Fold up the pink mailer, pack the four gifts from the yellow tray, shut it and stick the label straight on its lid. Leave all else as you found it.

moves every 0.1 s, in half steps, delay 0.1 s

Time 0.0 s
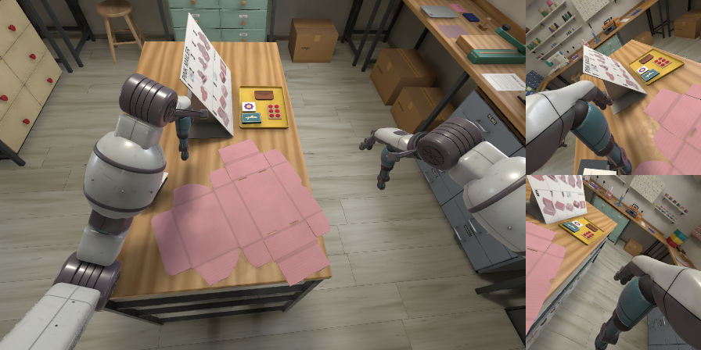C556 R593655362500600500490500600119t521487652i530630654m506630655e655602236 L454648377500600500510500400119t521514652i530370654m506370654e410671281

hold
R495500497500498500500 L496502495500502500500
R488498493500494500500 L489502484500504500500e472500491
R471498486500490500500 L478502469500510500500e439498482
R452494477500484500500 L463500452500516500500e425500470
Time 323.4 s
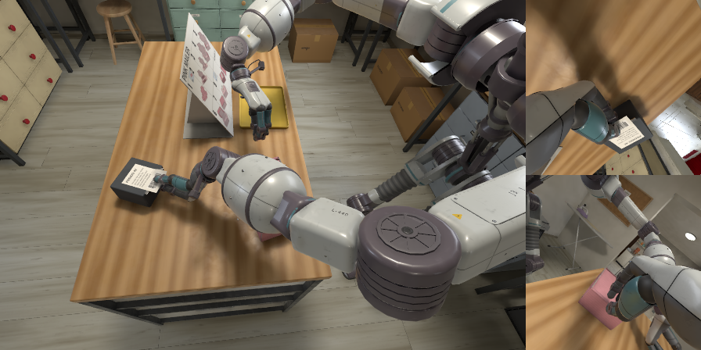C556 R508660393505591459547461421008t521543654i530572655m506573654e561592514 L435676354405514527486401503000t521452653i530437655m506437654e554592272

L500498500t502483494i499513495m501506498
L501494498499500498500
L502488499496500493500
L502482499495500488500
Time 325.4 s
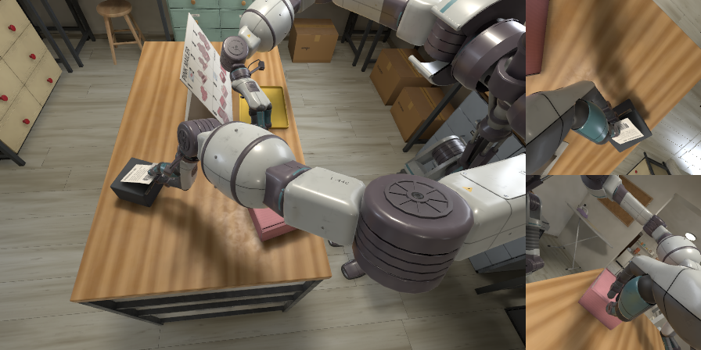C556 R508660393505591459547461421008t521543654i530572655m506573654e560592514 L434665354412540525462408511000t522452653i531438655m506436655e551581279

L500468500498500493500
L504462499
L509458497e507466492
L519454493
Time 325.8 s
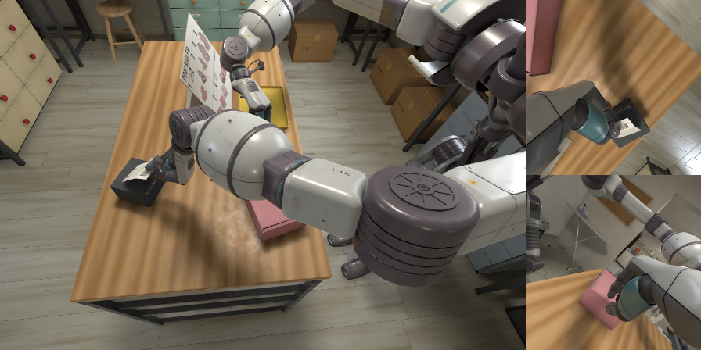C556 R508660393505591459547461421008t521543654i530572655m506573654e560592514 L433659354414544525458410512000t522452653i531438655m506436655e551578280

L525456493
L520476496
hold
hold
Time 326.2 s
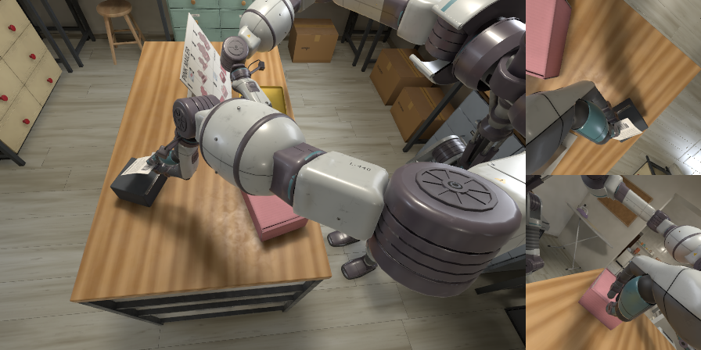C556 R508660393505591459547461421008t521543654i530572655m506573654e560591514 L438651353414544525458410512000t522452653i531438655m506436655e553571276

hold
hold
L508498500500498500500
L519498499500496500500
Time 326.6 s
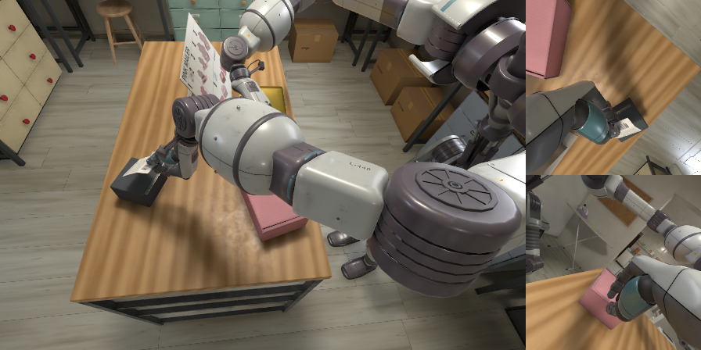C556 R508660393505591459547461421008t521543654i530572655m506573654e560591514 L437651353414544525458410512000t522452653i531438655m506436655e553571276

L536498498500492500500
L553498497500488500500
L570494496499486502500
L579494494500486500500
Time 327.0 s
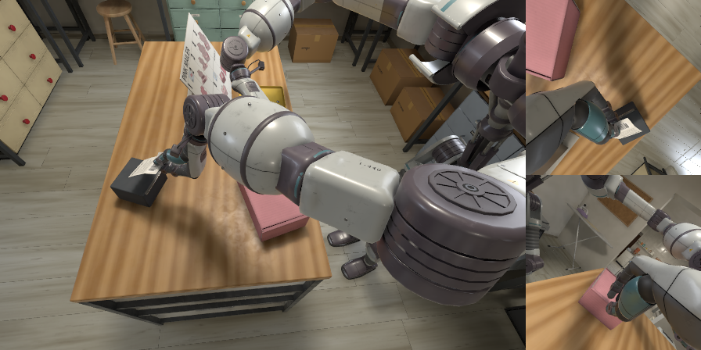C556 R508660393505591459547461421008t521543654i530572655m506573654e560591514 L444651352412544520457410510000t522452653i531438655m506436655e555568273

L581494495500484500500e518464474
L578496496500484500500m500509495e516464482
L578500496500484500500
L576498496500484500500
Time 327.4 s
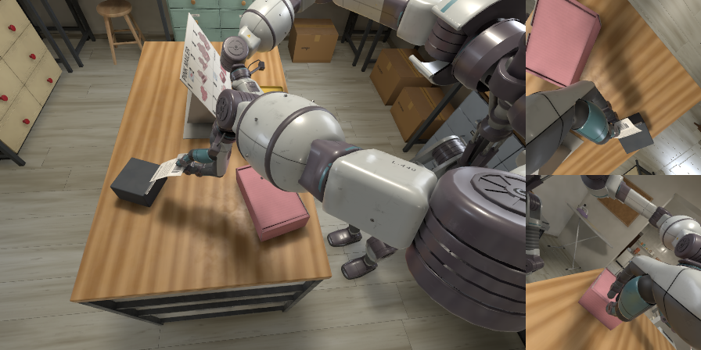C556 R508660393506591459547461421008t521543654i530572655m506573654e560592514 L460650351410543511458410505000t522452653i531438655m506436655e558561268

L578502496500484500500
L578500496500482500500e509480490
L577502500500482500500e507480496
L580504505500484500500e502486501
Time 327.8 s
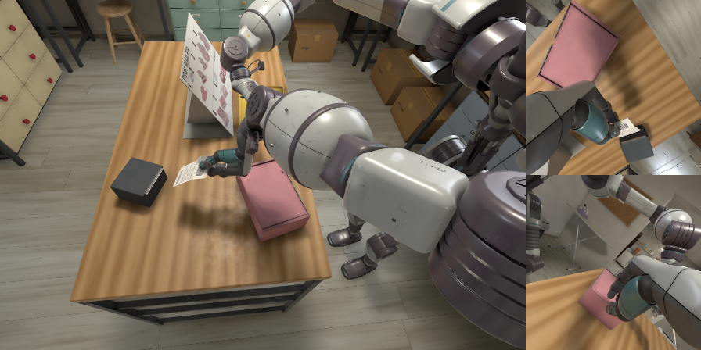C556 R508660393505591459547461421008t521543654i530572655m506573654e560592514 L475649350409542501458409500000t522452653i531438655m505437655e561557264

L577500508500484500500e501488502
R499500498 L579504509500482500500e498490508
R490506484 L579510507499482498500e495496511
R479508471 L577508506498482499500t502485495i498510496m501507496e494496513
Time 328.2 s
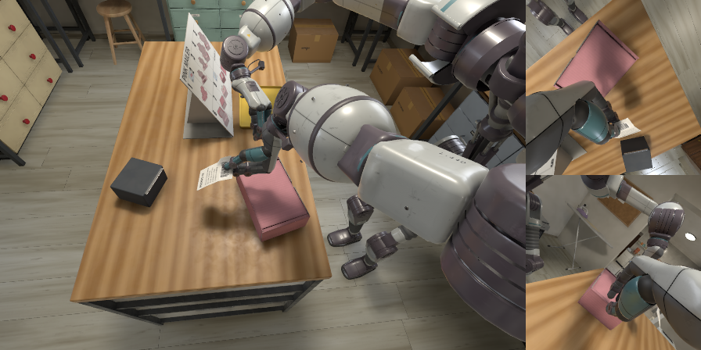C556 R508660393505591459547461421008t521543654i530572655m506573654e560591514 L491650350410541490459409495000t522452653i531438655m505437655e562555265

R474508463 L575508506500482500500t502483494i498511495e494498513
R474506463 L577510506500482500500e492500514
R472504467 L579506507500482500500e491500516
R476504470 L579504509500482500500e489500522
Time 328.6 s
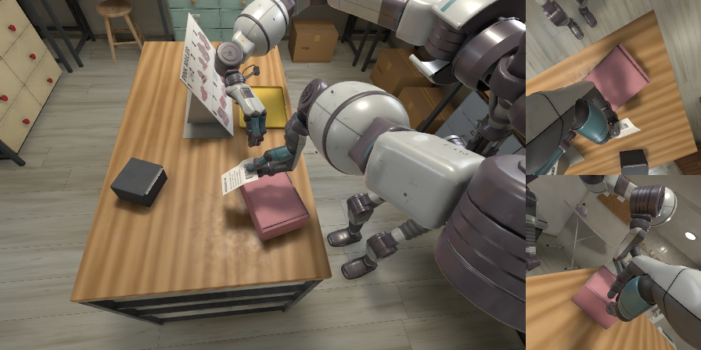C556 R503661387506591459547461421008t521543654i530572655m506573654e554592509 L507652351411541479460409491000t522452653i529438655m506437654e561554267

R476504468 L570504510500484500500e489500524
R475504463 L557506511500486500500e488504526
R474504463 L539506508500490500500
R474504467 L525506506500494500500t501488496i500507497m501506497
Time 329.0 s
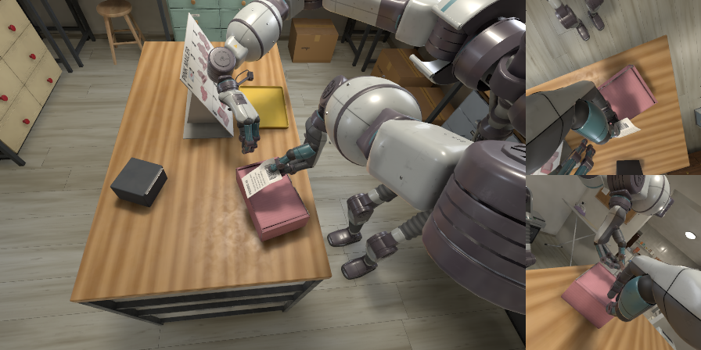C556 R498662380506591459547461421008t521543654i530572655m506573654e548594503 L521652352414541470462409486000t522452653i529438654m506437654e559554271

R485502479 L511502503500496500500
hold
hold
R499500502
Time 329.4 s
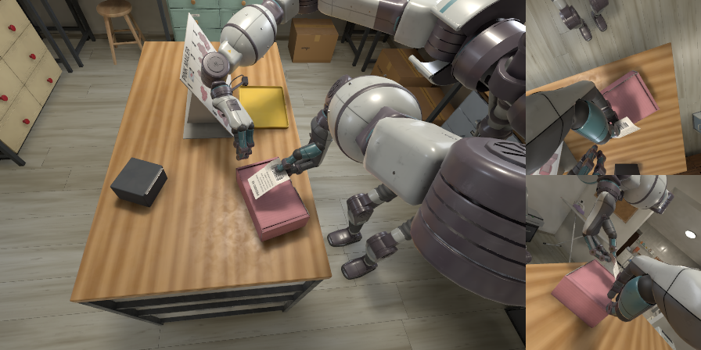C556 R495663375506591459547461421008t521543654i530572655m506573654e545595499 L525653353415541467462409485000t522452653i530437655m506437654e558555273

hold
R499502496504500499500 L501502498
R497502489510502501500 L502502499
R495502482518506501500 L506504500
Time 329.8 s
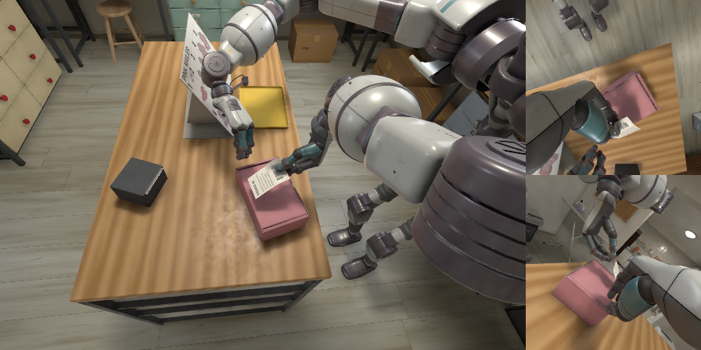C556 R495663376506591460547462420008t521543654i530572655m506573654e545594499 L525653353415541467462409485000t522452653i530437655m506437654e558555273

R494504477525508501500 L508504502
R493504473529508502500 L508506502
R492504472529510502500 L508508502
R492504471529510502500 L508508502
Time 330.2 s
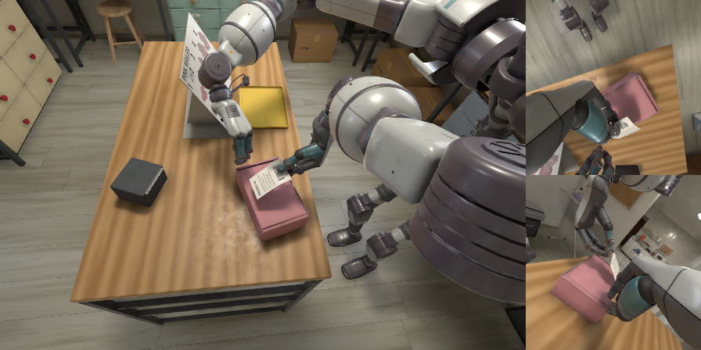C556 R494664372503596474543475413008t521543654i530572655m506573654e540590494 L526654354415541467462409485000t522452653i530437655m506437654e557556273

R492504471529510502500 L508508502
R493502473526508504500 L507506504
R496502478524506503500
R498502487516504501500 L504502501
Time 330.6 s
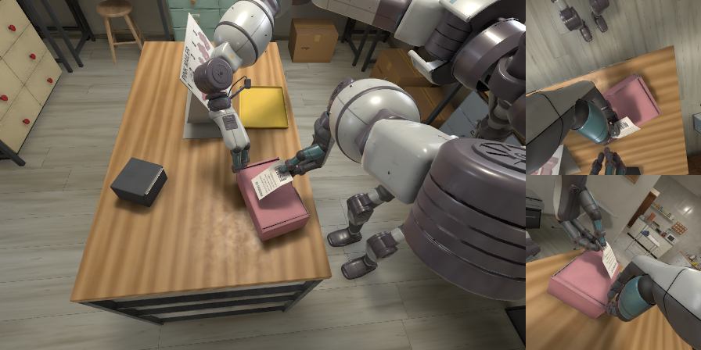C556 R492665367501600493538493408008t521543654i530572655m506573654e534582485 L528656354415541467462409485000t522452653i530437655m506437654e557557274

R498500493508502500500
hold
hold
hold
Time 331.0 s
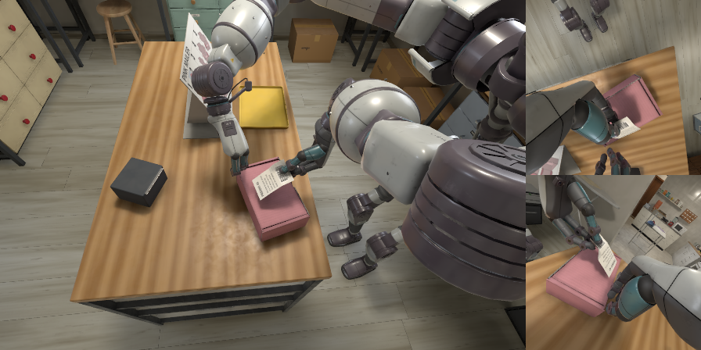C556 R491665366500600500536500407008t521543654i530572655m506573654e532579481 L528656354415541467462409485000t522452653i530437655m506437654e557558274

L499504504
L496510505
L494516507500502500500e495504511
L494516507
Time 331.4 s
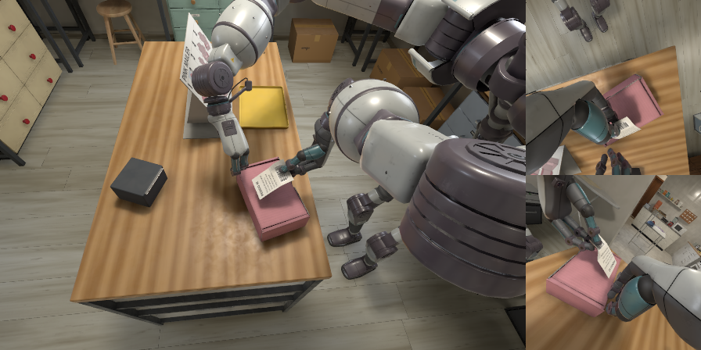C556 R491665366500600500536500407008t521543654i530572655m506573654e532579481 L528657355415541467462409485000t522452653i530437655m506437654e556558275

L493516508
L493516508500502500500
L494516507
L494512505
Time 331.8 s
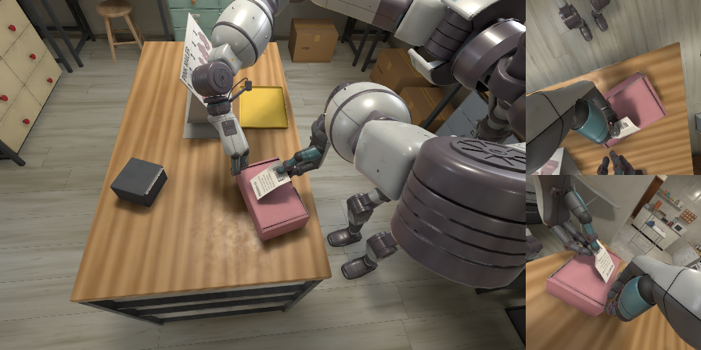C556 R491665366500600500536500407008t521543654i530572655m506573654e532580482 L527660356414541468462409486000t522452653i530437655m506437654e555560277

hold
hold
hold
hold
L500504500
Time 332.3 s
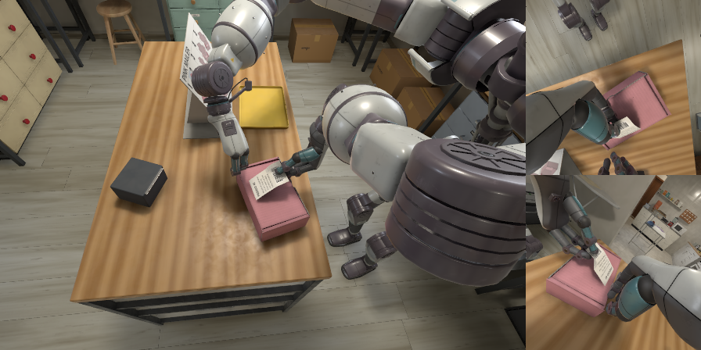C556 R491665366500600500536500407008t521543654i530572655m506573654e532580481 L526662357414541468462409486000t522452653i530437655m506437654e554561277

L500506500t500489496
L498508499
L498508499
L502510501
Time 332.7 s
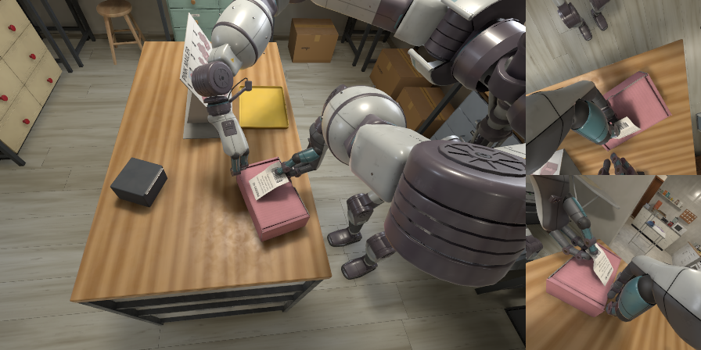C556 R491665366500600500536500407008t521543654i530572655m506573654e532580481 L526662357414541468462409486000t522452653i530437654m506437654e554562277

L506510502
L505510504
L503510503
L503510503
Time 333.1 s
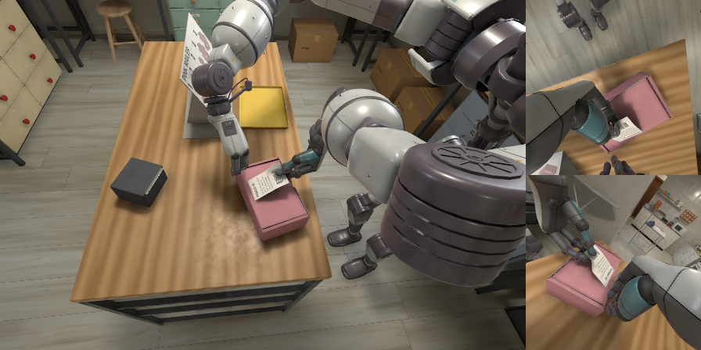C556 R491665366500600500536500407008t521543654i530572655m506573654e532580481 L526664357414541468462409486000t522452653i530437654m506437654e554563278

L504508501
L506508502
L506508500e499522496
Le500522492
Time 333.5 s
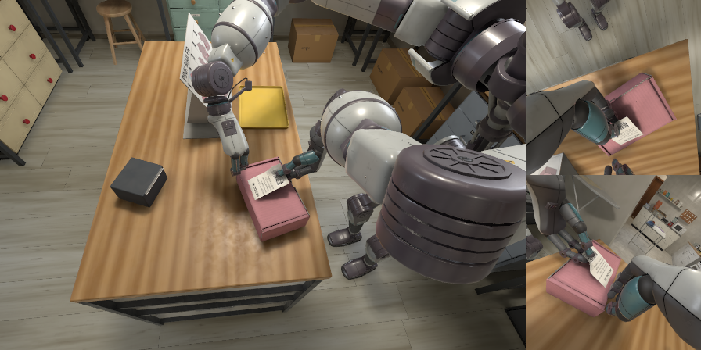C556 R491665366500600500536500407008t521543654i530572655m506573654e532580481 L527666358414541468462409486000t522452653i530437654m506437654e553565279

hold
hold
L499502502
hold
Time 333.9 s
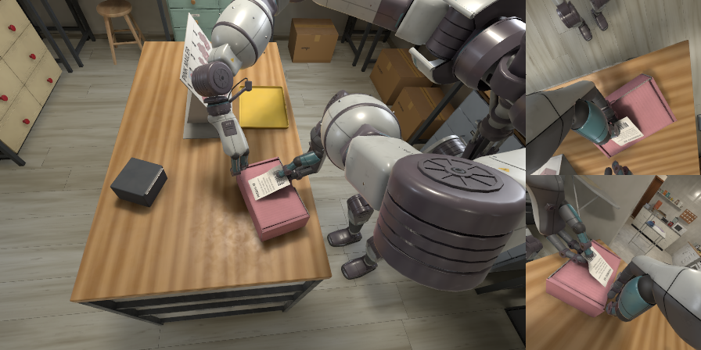C556 R491665366500600500536500407008t521543654i530572655m506573654e532579481 L527667357414541468462409486000t522452653i530437654m506437654e553568278

R505500497500498500500t500497500i500504500m500503500
R511500493500496500500t500494500i500507500m500507500 L502500501
R517500484500492500500t500491500i500510500m500509500 L501498502500498500500
R524502476500488500500t500489500i500511500m500510500 L501498502
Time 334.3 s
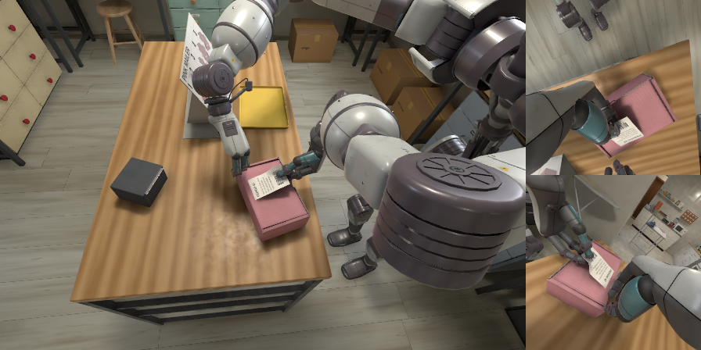C556 R492665365500600500537500407014t521541654i530575655m506576654e531579481 L527667358414541468462409486000t522452653i530437654m506437654e553568278

R530502469500486500500t500490500i500510500m500509500 L499500502500498500500
R533502468500486500500i500506500 L500500500500498500500
R533498468500486500500 L500500500
R532498470500486500500
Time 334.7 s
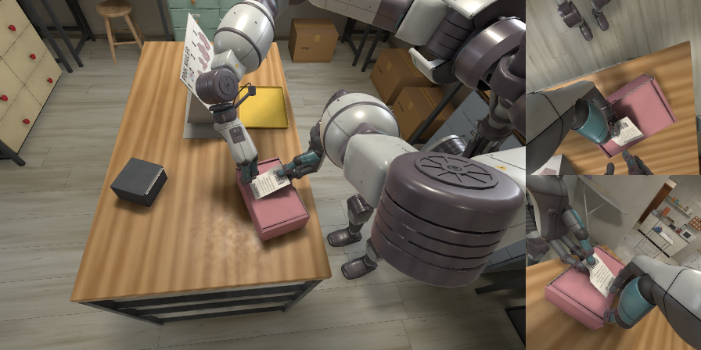C556 R498666360500600500545500411038t521529654i530588655m506587654e529579477 L528667358415541467462409485000t522452653i530437654m506437654e553568278

R531498467500484500500
R531500467500484500500
R526506470500488500500
R520514477500490500500 L500502500
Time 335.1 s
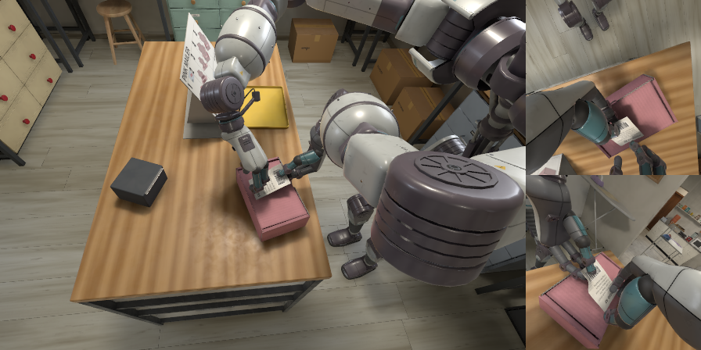C556 R504665353500600500554500416040t521528653i530588655m506588654e527580472 L528667358415541467462409485000t522452653i530437654m506437654e553568279

R511522484
R504524495 L500504500
R500520500 L500504500
R500512500 L500504500
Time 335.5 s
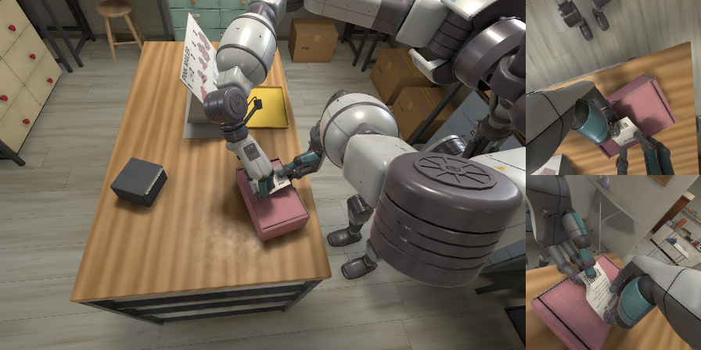C556 R507669350500600500558500419040t521528653i530588655m506588654e525582469 L528667358415541467462409485000t522452653i530437654m506437654e553568279

R502508501
R502510501
R502512501
hold
